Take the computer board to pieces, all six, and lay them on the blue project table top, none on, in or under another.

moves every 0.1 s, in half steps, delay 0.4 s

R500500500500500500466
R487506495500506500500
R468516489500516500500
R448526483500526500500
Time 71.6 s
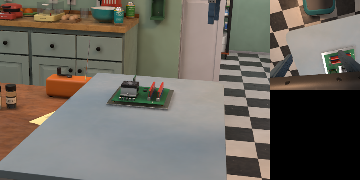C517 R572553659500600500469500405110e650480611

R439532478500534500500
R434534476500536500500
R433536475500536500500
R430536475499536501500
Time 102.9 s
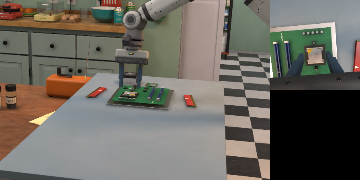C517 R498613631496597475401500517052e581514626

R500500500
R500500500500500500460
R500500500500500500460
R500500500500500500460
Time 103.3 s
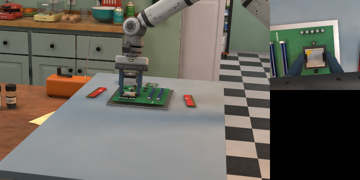C517 R499616631496597475401500517052e580515626

R500500500500500500460
R500500500500500500490
R500500500500500500490
R500500500500500500490
hold
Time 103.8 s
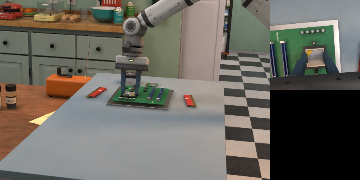C517 R499616631496597475401500517036e580515626

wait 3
R500482500
R499464496
R496444487
R494440470
R489468442
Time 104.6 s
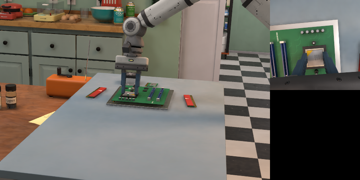C517 R498613631496597475401500517036e580514626

R485504413
R482522402
R484524403
R485530410
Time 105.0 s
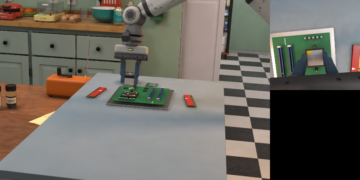C517 R497604625496597475401500517036e583511622

R485538419
R488542443
R495538469
R500530489
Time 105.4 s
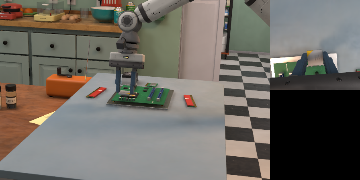C517 R494611602496597476401500517036e579513613

R500520497
R500510500
hold
hold
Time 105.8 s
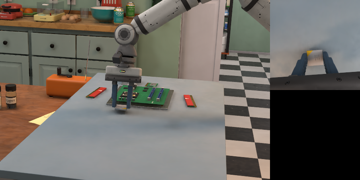C517 R492618596496597475401500517036e576517609

hold
hold
R500500500500500500515
R500500500500500500514
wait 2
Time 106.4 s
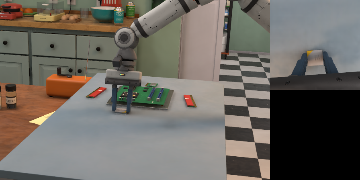C517 R492620596496597475401500517036e576518609

R503490500500500500540
R504476499500500500540
R514456498500500500540
R528438498500500500540
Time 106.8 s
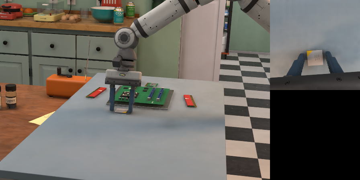C517 R492620596496597475401500517050e575518609

R541424500500500500540
R547418500500500500540
R547422500
R545426499
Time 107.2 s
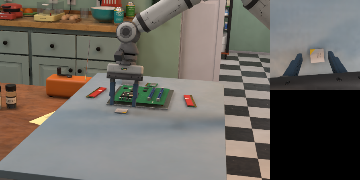C517 R495611595496597475401500517070e580512609

R538438500
R528454501
R518474502
hold
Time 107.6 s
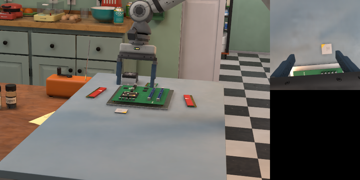C517 R505594595495597475401499517106e593500609

hold
hold
hold
R500498500
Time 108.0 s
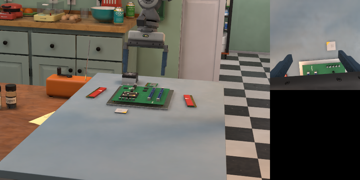C517 R510588596495597475401500517110e598497609

hold
hold
hold
hold
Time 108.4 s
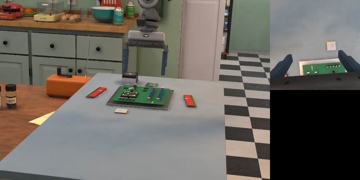C517 R510588596496597475401500517110e598497609

hold
hold
hold
hold
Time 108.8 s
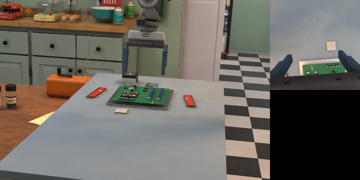C517 R510588596496597475401500517110e598497609

done
